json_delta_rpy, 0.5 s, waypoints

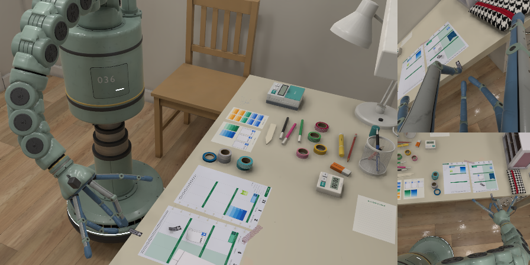R 656 -90 7, 54 54 -65, -46 -45 -76, 24, tips 0 -18 192, 139 -45 165, 11 15 191, -11 15 191, -138 -45 165. Camera 1366 -188 807, -75 32 -58, 36 93 4

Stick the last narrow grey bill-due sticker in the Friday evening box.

{"arm": {"position": {"x": 0.1, "y": 0.2, "z": -0.1}, "rotation": {"roll": 0.1, "pitch": 0.0, "yaw": 0.0}, "thumb": {"thumb_x": 0.0, "thumb_y": 0.4, "thumb_z": 0.0}, "index": {"index_x": 0.0, "index_y": -0.4, "index_z": -0.1}, "middle": {"middle_x": -0.3, "middle_y": 0.2, "middle_z": 0.0}, "ring": {"ring_x": 0.3, "ring_y": 0.2, "ring_z": 0.0}, "little": {"little_x": -0.1, "little_y": 0.3, "little_z": 0.0}}}
